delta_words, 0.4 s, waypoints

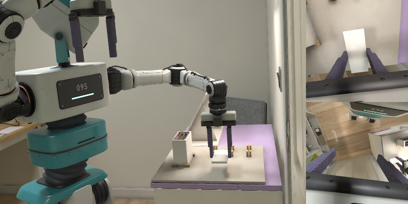R -175 48 1151, 0 100 0, 61 0 79, 128. L 220 477 1393, 0 100 0, 97 0 -26, 57. Base. Camera 1396, -2 18 98, 100 9 0

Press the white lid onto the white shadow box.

R right 0 L left 2 up 29 away 2 close 10
